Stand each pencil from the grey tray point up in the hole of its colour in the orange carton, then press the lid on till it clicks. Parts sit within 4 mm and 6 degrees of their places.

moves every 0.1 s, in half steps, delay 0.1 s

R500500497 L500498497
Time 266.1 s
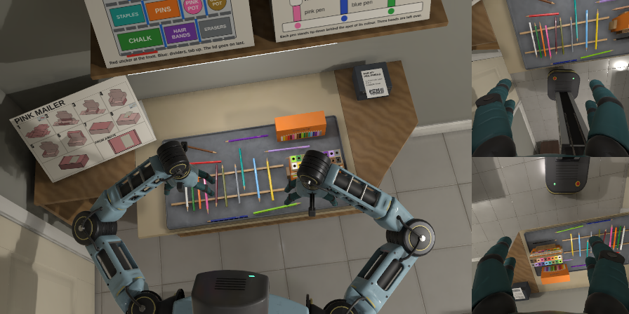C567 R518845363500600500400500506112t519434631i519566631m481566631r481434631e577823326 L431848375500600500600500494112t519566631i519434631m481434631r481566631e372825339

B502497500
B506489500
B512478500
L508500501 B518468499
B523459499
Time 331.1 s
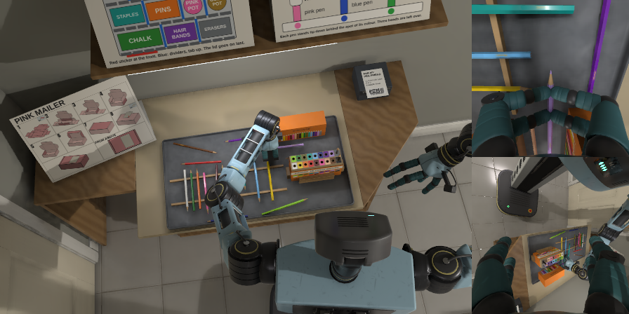C567 R584840369443580481419441493112t519434631i519566631m481566631r481434631e658825323 L488929436499600499491501600000t519507608i519493608m481493608r481507608e455864367

L499494498502502499500
L490468497502512493500
L484438495503524488500
L483404491507538482500
L489382486507548477500e445478487
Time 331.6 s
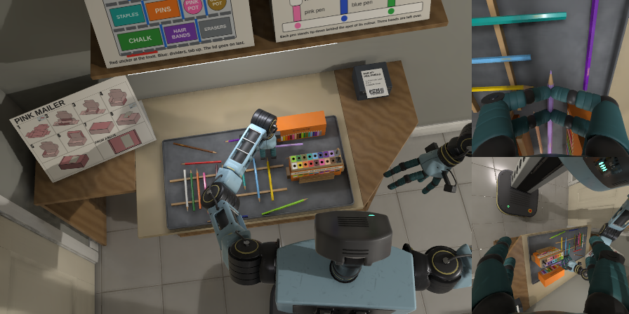C567 R584840369443580481419441493112t519434631i519566631m481566631r481434631e658825323 L487921436505600501502499600000t519507608i519493608m481493608r481507608e449862366

L499368486510556474500
L508366484514562472500
L518368481517564469500
L525370480520566470500
L528374481524566469500
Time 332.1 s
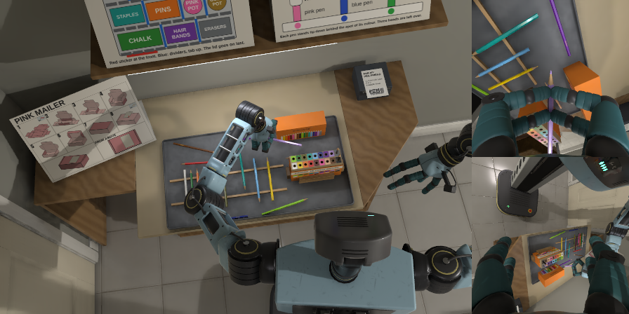C567 R584840369443580481419441493112t519434631i519566631m481566631r481434631e658825323 L489894433525597506541484590000t519507608i519493608m481493608r481507608e439857363

L532378483528566468500
L535386483533566467500
L538394484536566468500
L538404484540566467500e495500496
L539414485546564467500
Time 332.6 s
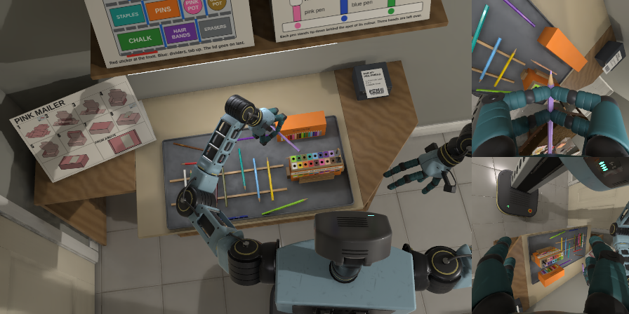C567 R584840369443580481419441493112t519434631i519566631m481566631r481434631e658825323 L496873430546588510567458561000t519507608i519493608m481493608r481507608e435854363

L539426488550562467500
L541434488556558467500
L541446488558556468500
L541456491562552470500
L542470493565548470500
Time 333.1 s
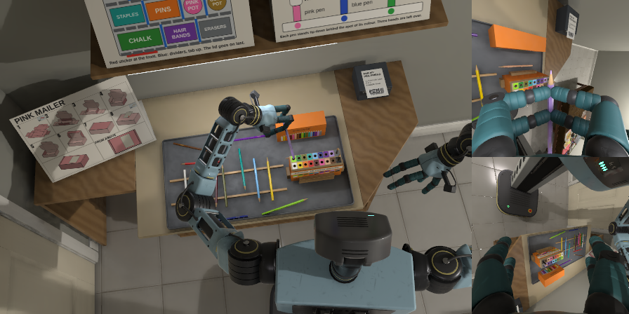C567 R584840369443580481419441493112t519434631i519566631m481566631r481434631e658825323 L506858428571569516569428503000t519507608i519494608m481493608r481507608e434857360

L545480496569544472500
L550492497572538472500
L552502498575534473500
L557514499577528476500e533564467
L561524501579524477500
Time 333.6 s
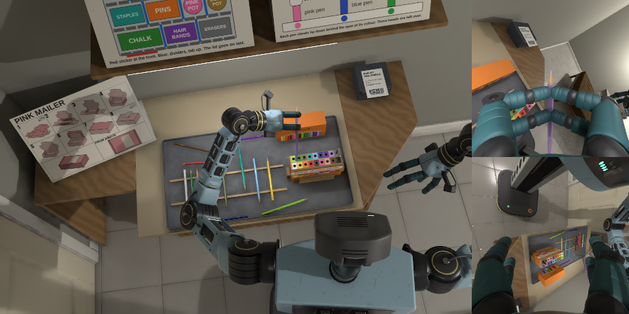C567 R584840369443580481419441493112t519434631i519566631m481566631r481434631e658825323 L516856427587544522549430448000t519507608i519494608m481493608r481507608e437867355

L571536501581518481500
L577544499582514482500
L582552492583508484500
L583556484580502486500
L575552473574498488500t500496498i500507495m500507495r500493495
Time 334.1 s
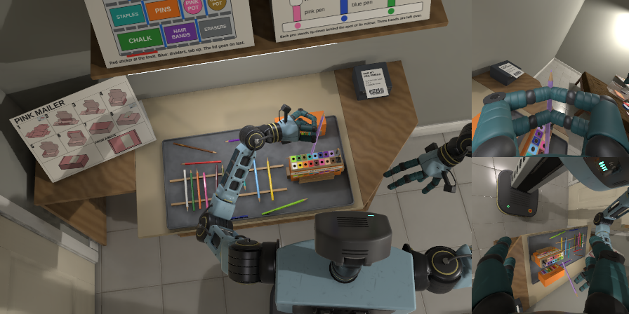C567 R584840369443580481419441493112t519434631i519566631m481566631r481434631e658825323 L532864427593517531535466413000t519506606i519495607m481495606r481505607e448880346

L565542463567494492500t500495498r500493495
L545528460555494493500
L529516462542494495500i500508494
L515506473526496498500t500495497m500508495r500492495
hold
